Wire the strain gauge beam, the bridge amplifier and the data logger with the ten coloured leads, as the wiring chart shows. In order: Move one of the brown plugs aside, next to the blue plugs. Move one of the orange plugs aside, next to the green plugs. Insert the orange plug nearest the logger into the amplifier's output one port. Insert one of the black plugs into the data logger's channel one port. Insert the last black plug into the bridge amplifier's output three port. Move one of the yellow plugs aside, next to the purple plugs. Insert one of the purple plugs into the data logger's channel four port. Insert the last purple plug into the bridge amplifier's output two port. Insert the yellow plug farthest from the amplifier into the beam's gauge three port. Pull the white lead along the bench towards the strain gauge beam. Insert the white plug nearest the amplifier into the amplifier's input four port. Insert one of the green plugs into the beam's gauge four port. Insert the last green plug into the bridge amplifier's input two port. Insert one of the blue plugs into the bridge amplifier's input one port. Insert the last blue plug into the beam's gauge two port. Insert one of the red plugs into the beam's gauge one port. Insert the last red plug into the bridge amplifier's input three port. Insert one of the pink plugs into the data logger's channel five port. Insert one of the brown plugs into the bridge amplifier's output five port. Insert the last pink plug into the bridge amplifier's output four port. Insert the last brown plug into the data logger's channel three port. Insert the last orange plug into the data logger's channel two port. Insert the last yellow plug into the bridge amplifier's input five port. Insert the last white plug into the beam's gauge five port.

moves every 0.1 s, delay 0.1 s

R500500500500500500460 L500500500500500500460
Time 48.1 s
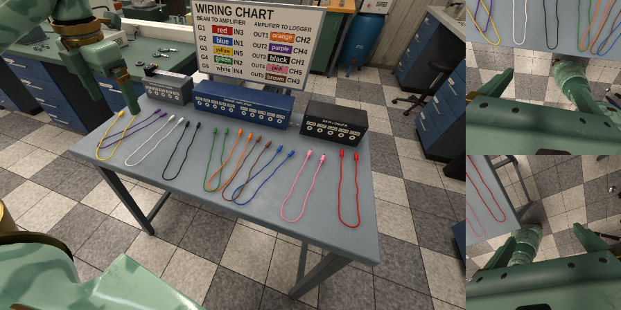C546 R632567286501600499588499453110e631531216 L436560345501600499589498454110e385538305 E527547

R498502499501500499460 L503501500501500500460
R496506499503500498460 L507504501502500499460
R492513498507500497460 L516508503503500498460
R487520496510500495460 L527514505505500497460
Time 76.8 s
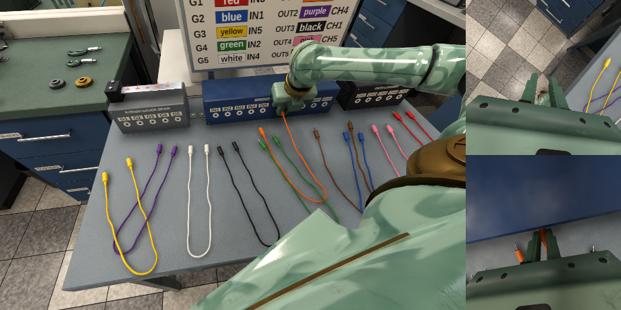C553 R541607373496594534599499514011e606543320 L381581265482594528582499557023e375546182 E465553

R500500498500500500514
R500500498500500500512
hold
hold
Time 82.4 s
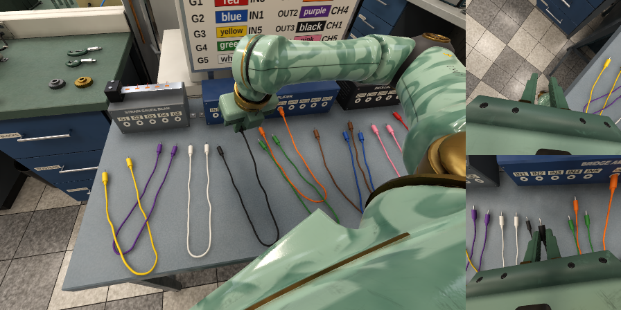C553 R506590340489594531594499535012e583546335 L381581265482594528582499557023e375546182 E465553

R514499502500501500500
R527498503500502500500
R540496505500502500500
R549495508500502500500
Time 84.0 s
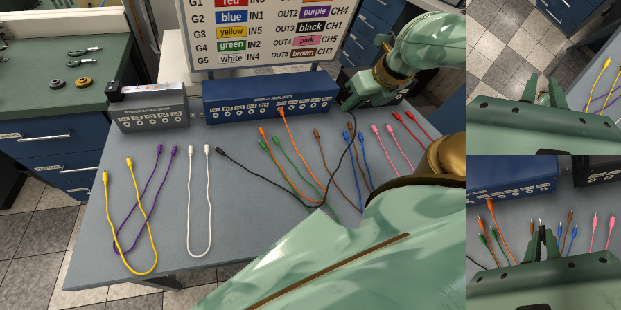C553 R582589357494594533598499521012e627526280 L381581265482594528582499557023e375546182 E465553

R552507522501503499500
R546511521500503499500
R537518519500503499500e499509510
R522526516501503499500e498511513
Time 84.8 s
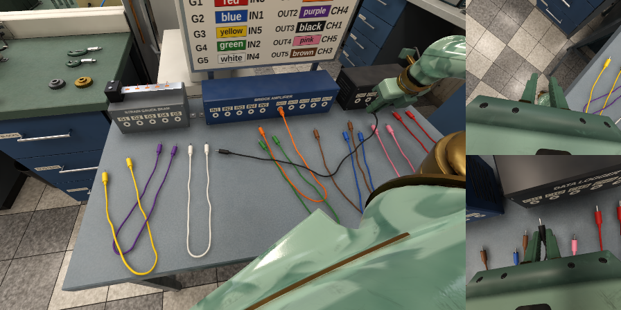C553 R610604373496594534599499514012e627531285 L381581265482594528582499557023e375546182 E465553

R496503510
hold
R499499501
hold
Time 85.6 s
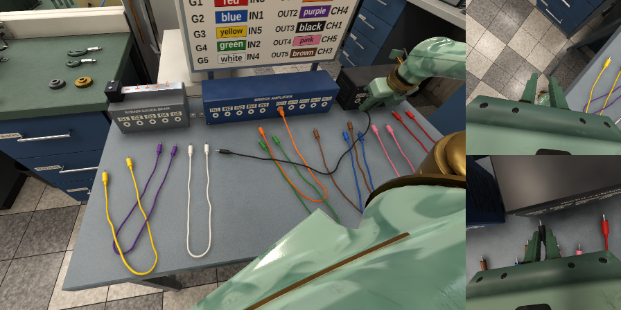C553 R609607377496594533599499514012e625533291 L381581265482594528582499557023e375546182 E465553

R498500512
R498500514
R497499514
R498499511
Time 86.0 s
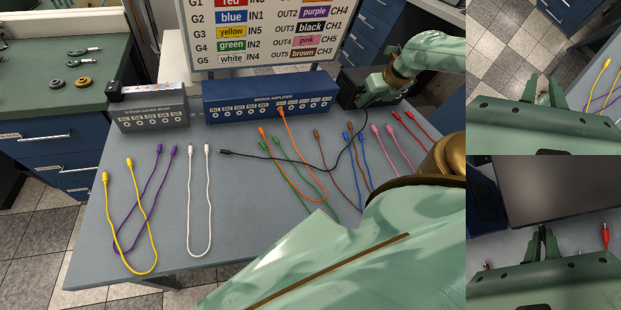C553 R608607383496595530599499515012e623534296 L381581265482594528582499557023e375546182 E465553

R499499508
R500499501
R500499498
R500499497
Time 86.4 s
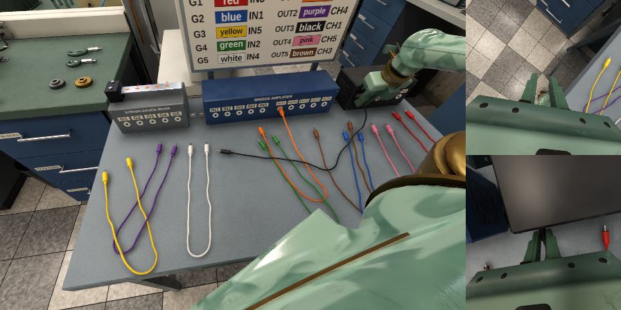C553 R608607383496595530599499515012e622534297 L381581265482594528582499557023e375546182 E465553

hold
hold
R500498498500500500514
R500498498500500500511
hold
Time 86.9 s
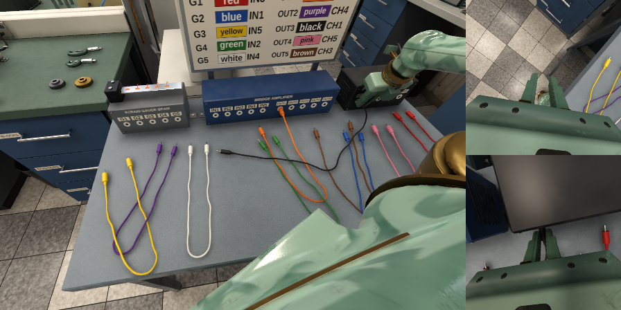C553 R608607383497595531599499514017e623533296 L381581265482594528582499557023e375546182 E465553

hold
R500497499
R500492497
R499484493500499500500
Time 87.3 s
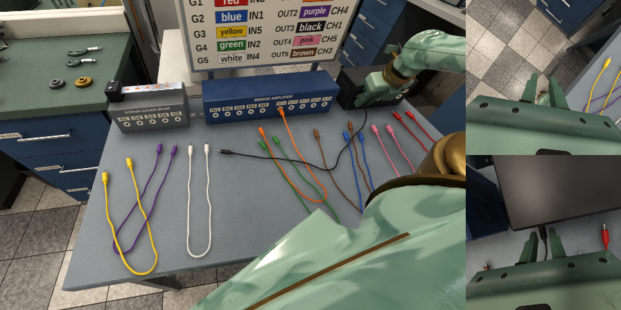C553 R608606382496595531599499514023e623533296 L381581265482594528582499557023e375546182 E465553

R496476490500497500500
R486476487500494500500
R472482485500490500500e504501490
R459488483500486500500
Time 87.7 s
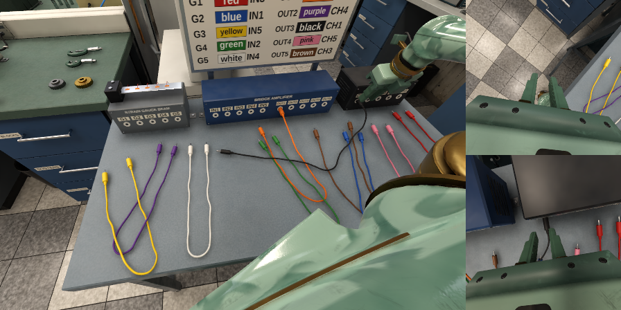C553 R605597379495595531598499519023e625531291 L381581265482594528582499557023e375546182 E465553

R450491482500484500500
R446492481500484500500
R445493481500484501500
R445494480499483501500
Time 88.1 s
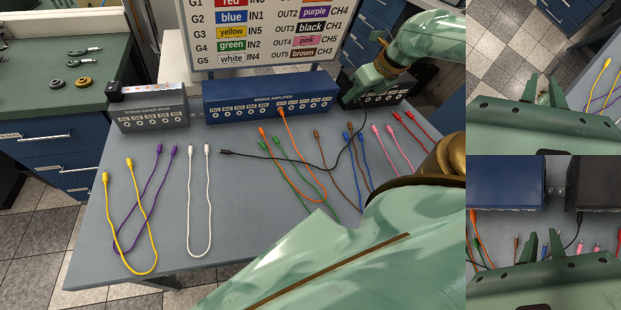C553 R585593371489595530592498540023e625531290 L381581265482594528582499557023e375546182 E465553

R445496479499483501500e494505515
R446499479500483501500e492507518
R445501479500483501500e491507521
R446502479500483501500
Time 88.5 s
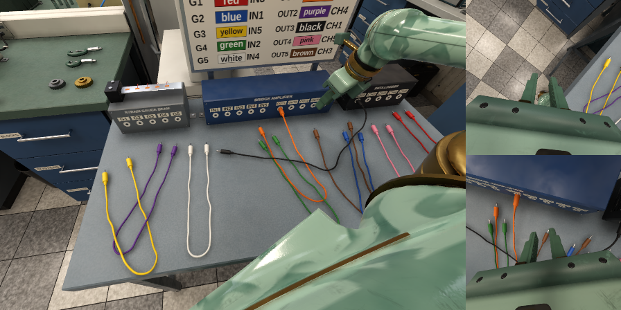C553 R562591363482595526579499561023e623532296 L381581265482594528582499557023e375546182 E465553

R447502479500483501500
R448503479500483500500
R448504478500483501500
R448505478500484501500
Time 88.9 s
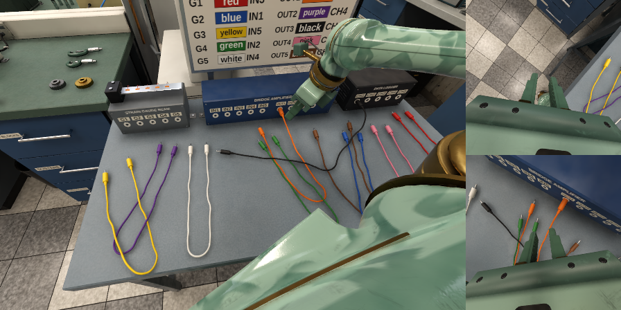C553 R538593354475595521562498579023e616535308 L381582265482594528582499557023e375546182 E465553

R447507479500484501500
R449508482500484501500
R454508483500485501500
R462506485500488501500
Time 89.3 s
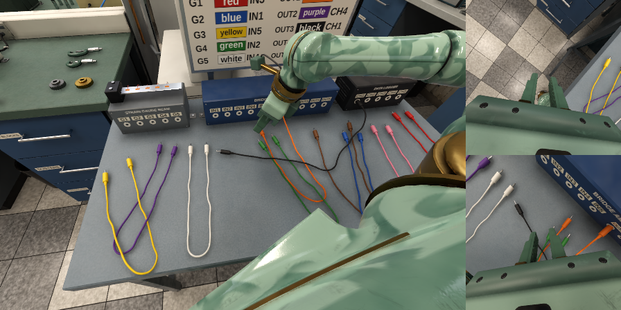C553 R516596345470594515541499591023e604540322 L381582265482594528582499557023e375546182 E465553

R470504487500490501500
R478503490500493500500
R486502493500495500500
R492500496
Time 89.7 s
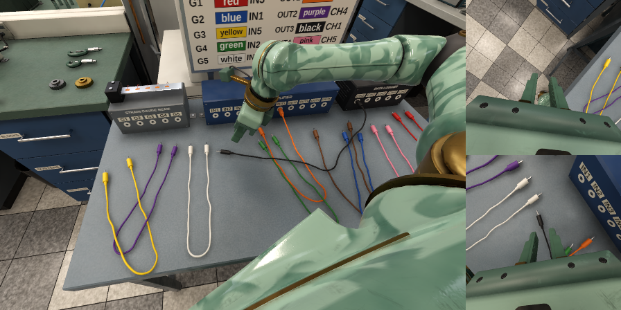C553 R502598340468594510527499596023e592543330 L381582265482594528582499557023e375546182 E465553

hold
hold
hold
R499506501500499500500
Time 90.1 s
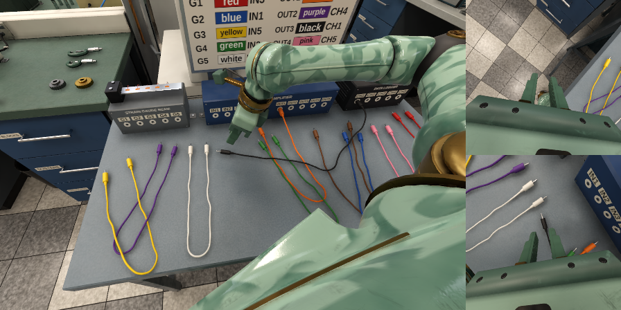C553 R499598339468594509525499597023e591544331 L381582265482594528582499557023e375546182 E465553

R498513501500497500500
R496523502500496500500
R495530502500495500500
R494529502
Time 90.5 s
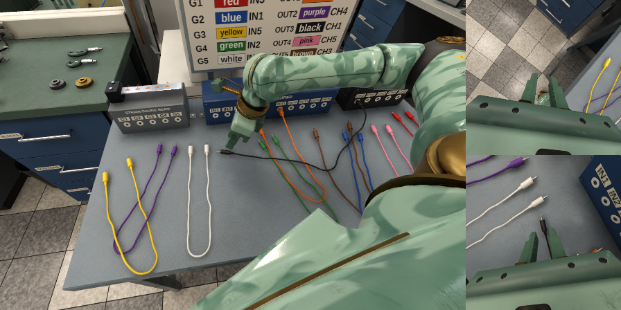C553 R498606340468594507521499598023e589546331 L381582265482594528582499557023e375546182 E465553

R493524501
R495517500
R497511500
hold
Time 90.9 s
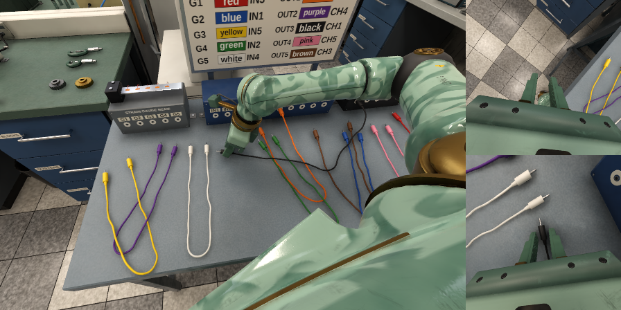C553 R496615340468594507519499598023e586551332 L381582265482594528582499557023e375546182 E465553

hold
hold
R501500500500500501477
hold
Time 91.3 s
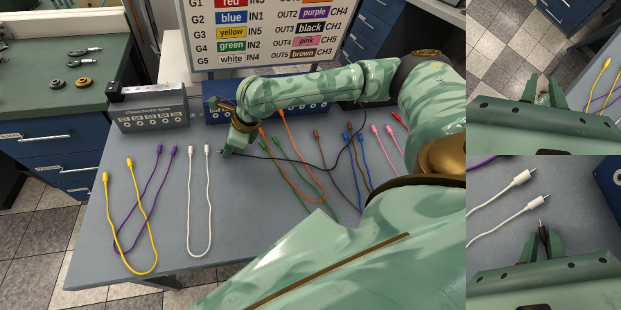C553 R495616340467594507519499598021e586552332 L381582265482594528582499557023e375546182 E465553

hold
hold
R501497500
R502491500
R503481499500501500500
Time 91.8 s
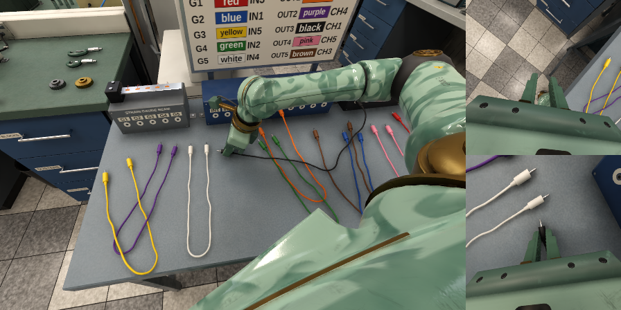C553 R496616340467594507519499598011e586552332 L381582265482594528582499557023e375546182 E465553

R506471498501503500500
R509465499500508500500
R512462500500513500500
R519467502500517499500
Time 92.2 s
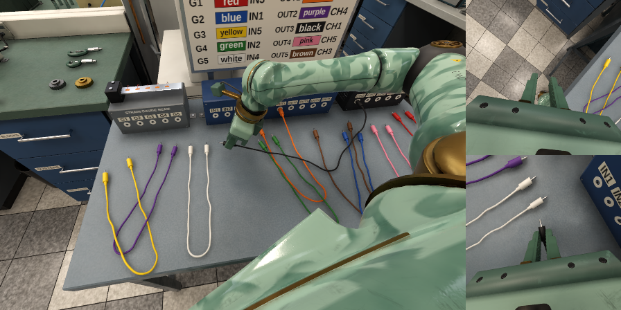C553 R498605340467594509524499597011e590547331 L381582265482594528582499557023e375546182 E465553

R529475506500519499500
R537484510499519500500
R541491512499519500500
R541495512500518500500
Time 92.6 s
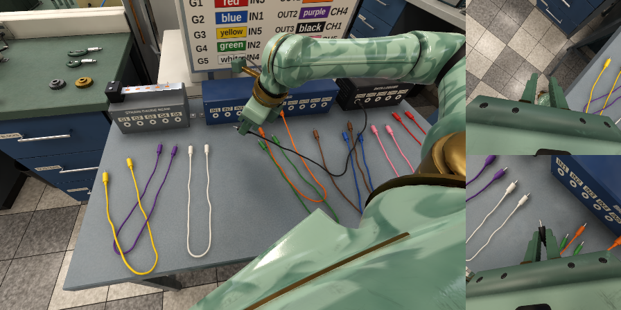C553 R510594343471594517549499587011e599541326 L381582265482594528582499557023e375546182 E465553

R540497513500518500500
R540497514500519500500
R540499514500519499500
R540500515500519499500e519495477
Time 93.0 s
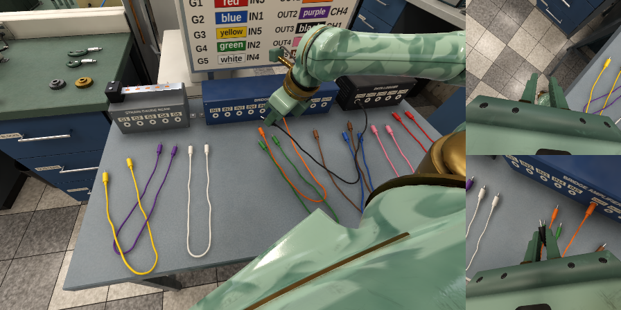C553 R528592348476594524571500571011e611537315 L381582265482594528582499557023e375546182 E465553

R540502516500518500500e517498478
R540503517500518500500
R540503517500518500500
R539507517500518499500
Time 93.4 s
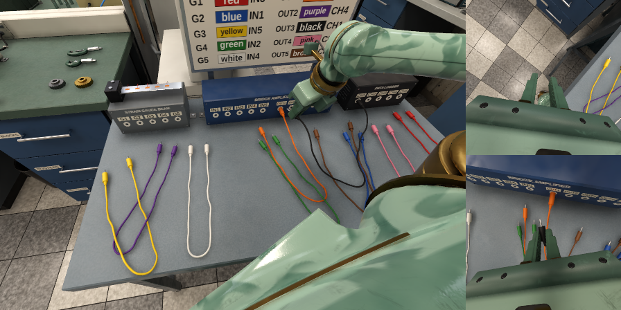C553 R545592355484594530587500549011e619535304 L381581265482594528582499557023e375546182 E465553

R535511519501518499500
R526518518501517500500
R513525515500516500500
R504526514500511500500
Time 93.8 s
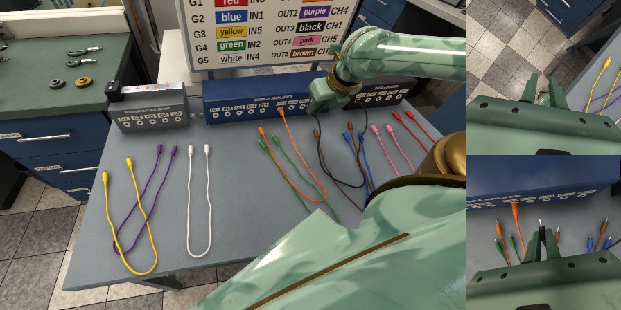C553 R560597363492594533597499524011e621533300 L381581265482594528582499557023e375546182 E465553

R499520515
R498513514
R498505511
R499501506
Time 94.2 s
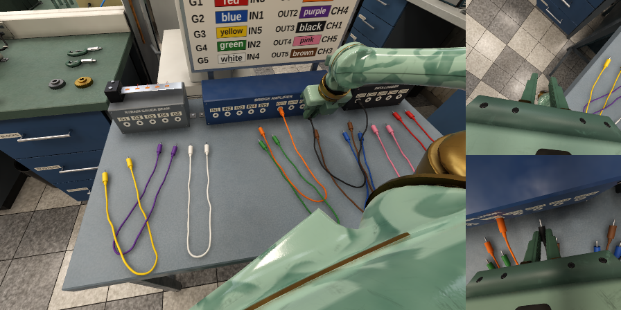C553 R561606369496594534599499514011e618535306 L381581265482594528582499557023e375546182 E465553

hold
hold
hold
R500500500500501500500
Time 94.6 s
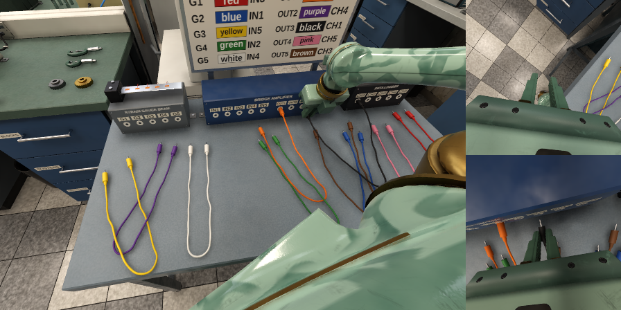C553 R561607371496594534599499515011e617536307 L381581265482594528582499557023e375546182 E465553

hold
R500499503
R500498506
R498499509
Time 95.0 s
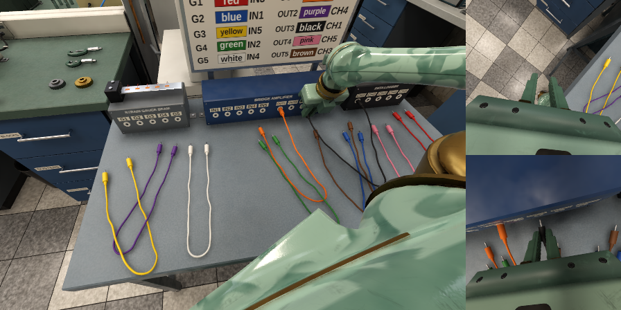C553 R561607372496594534599499514011e617536307 L381581265482594528582499557023e375546182 E465553

R498500511
R498500513
R498500514
R498501511
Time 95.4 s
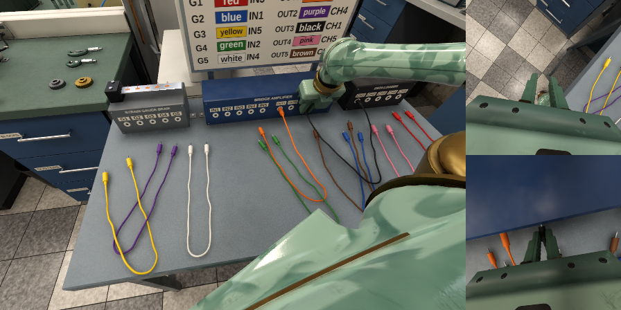C553 R560607376496594533599499514011e615537310 L381581265482594528582499557023e375546183 E465553

hold
R500500502
R501500499
R501500498
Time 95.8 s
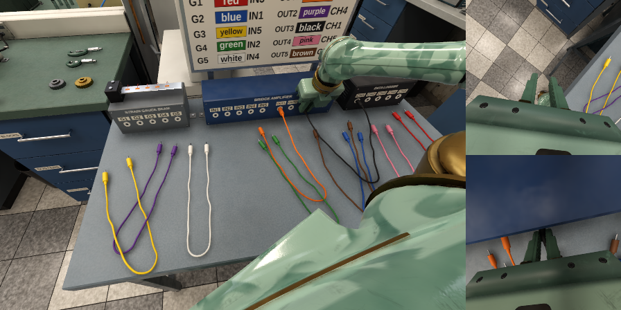C553 R560607377496594533599499514011e614537311 L381581265482594528582499557023e375546182 E465553

hold
R500500499
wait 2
R500500500
R500500502
R500501505501500500500
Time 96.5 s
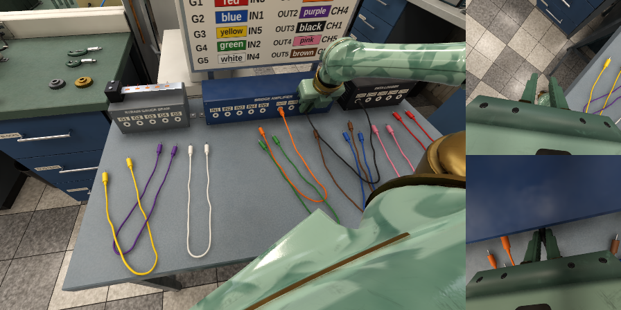C553 R560607376496594534599499514011e614537310 L381581265482594528582499557023e375546182 E465553

R500501508501500500500
R500501508
R500501507
R501501503
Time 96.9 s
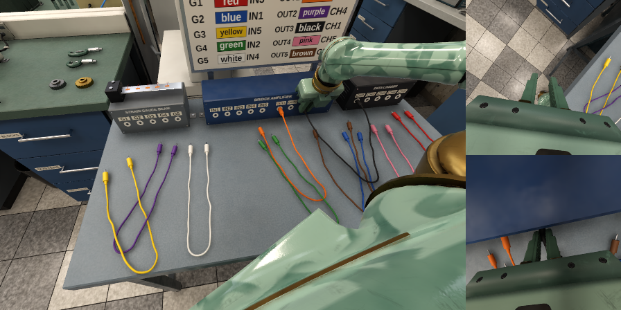C553 R560607377496594533599499514011e614537312 L381581265482594528582499557023e375546183 E465553

R501501499
R501501498
hold
hold
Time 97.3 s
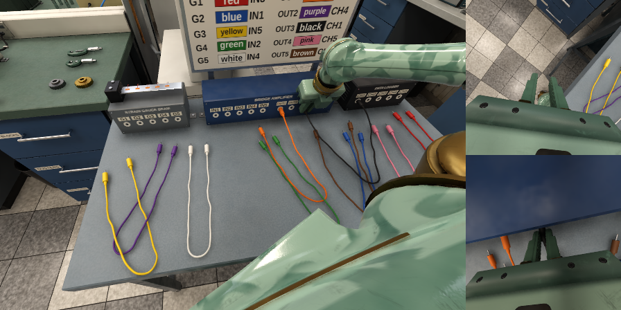C553 R560607376496594535599499514011e615537310 L381581265482594528582499557023e375546182 E465553

R500500499499500500514
R500500499499500500512
hold
hold
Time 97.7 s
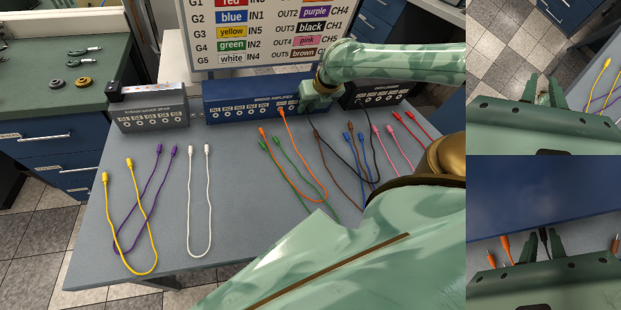C553 R560607376496594534599499514023e615537310 L381581265482594528582499557023e375546182 E465553

R500497498
R500491497
R499483493
R496476489
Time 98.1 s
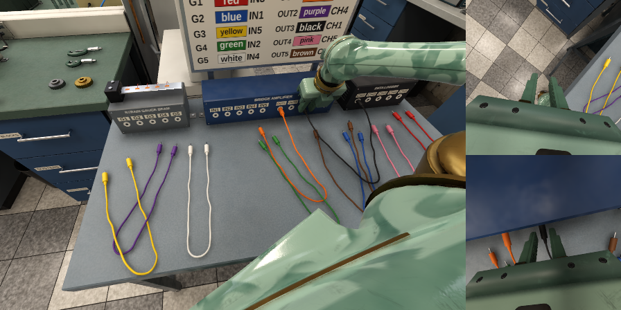C553 R560604375496594534599499514023e615536309 L381581265482594528582499557023e375546182 E465553

R486477486500498500500
R472483485500497500500
R459489484500497500500
R451492483500497500500
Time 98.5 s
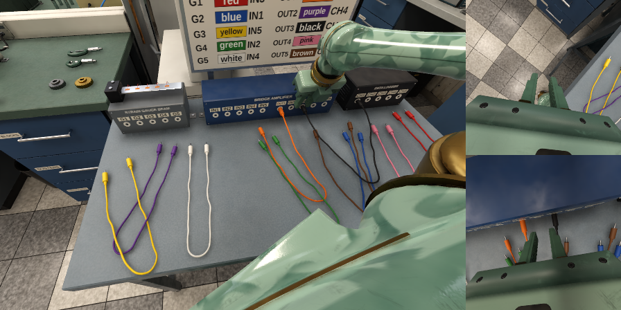C553 R551596369495594534599499517023e615536309 L381581265482594528582499557023e375546182 E465553

R447493481500496500500
R447493480500496500500e470506531
R448493480499496500500e465504531
R448492481500496500500e459501531
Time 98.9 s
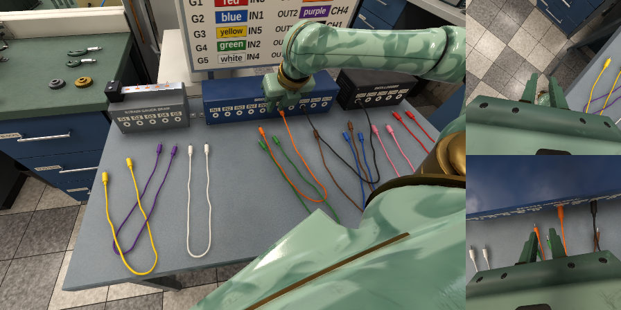C553 R529593361493594534598499522023e604539321 L381581265482594528582499557023e375546182 E465553

R447494480500496500500e457503529
R447497480500496500500e452502527
R447500480499496500500e450502524
R447500482500496500500
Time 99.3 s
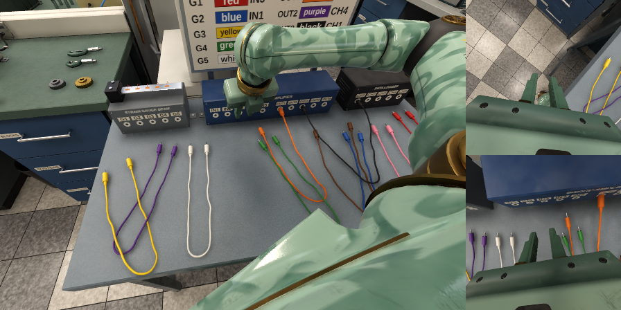C553 R506591353492594533596499527023e586540334 L381581265482594528582499557023e375546182 E465553

R447500483500495500500
R447501483500495501500
R447502482500496501500
R448503481500496501500
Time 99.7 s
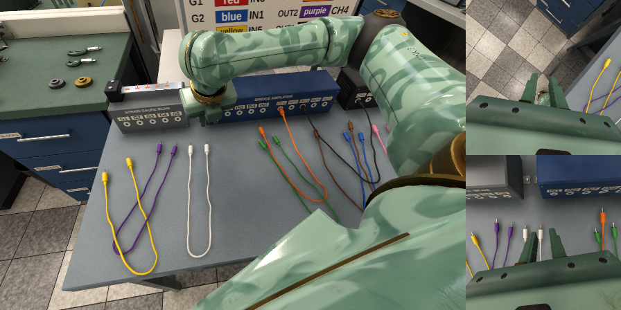C553 R483591346490594532594499533023e562540341 L381581265482594528582499557023e375546182 E465553

R448504480500496500500
R449505481500496500500
R449505481500496501500
R449505482500495501500
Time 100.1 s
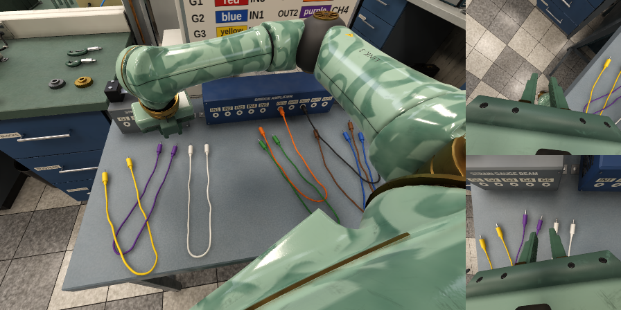C553 R460594337489594532592498539023e539540341 L381581265482594528582499557023e375546182 E465553

R452505483500495501500
R456505484500496501500
R462505486500497501500
R469505489500498501500
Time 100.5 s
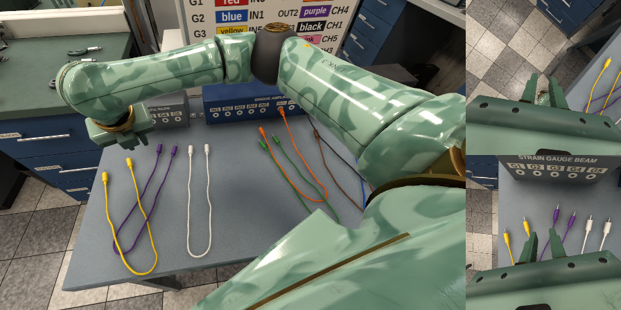C553 R440596330487594531590498544023e519542334 L381581265482594528582499557023e375546182 E465553

R478504492500498501500
R486502495
R493501498500499501500
R497500499
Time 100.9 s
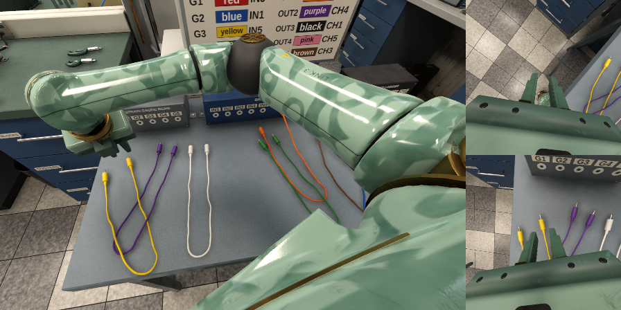C553 R432597327486594530589498546023e509544329 L382581265482594528582499557023e376546182 E465553

hold
hold
hold
R500506502
R499513503
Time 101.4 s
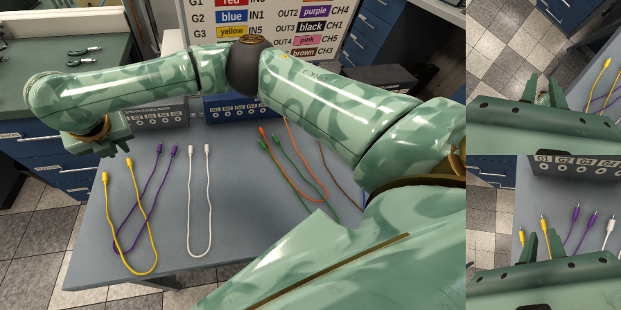C553 R431597327485594530589499546023e509544329 L381581265482594528582499557023e375546182 E465553

R497523504
R496530504
R496531504
R497525504
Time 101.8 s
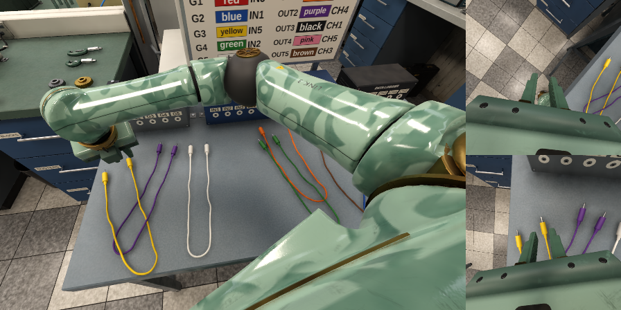C553 R430607328486594530589499546023e508550327 L381581265482594528582499557023e375546182 E465553

R498517503
R499510502
R500504501
hold
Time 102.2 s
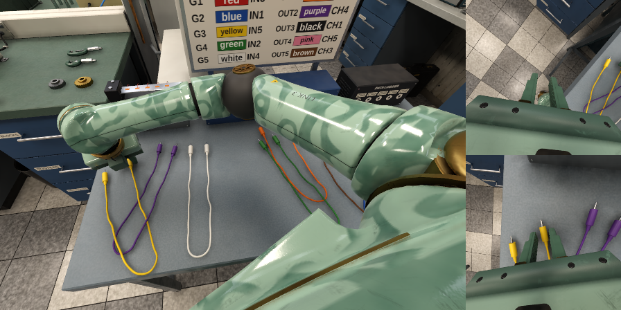C553 R429615330486594530589499546023e507555325 L381581265482594528582499557023e375546182 E465553

hold
R500499500500500500477
hold
hold
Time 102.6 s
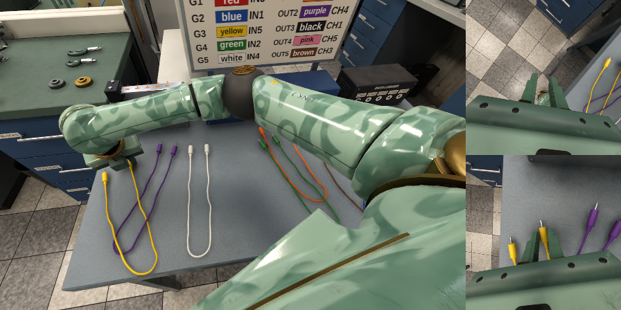C553 R428615330485594530589499546012e507555325 L381581265482594528582499557023e375546182 E465553

hold
R501499499
R501494498
R503486497
R506474496500503500500
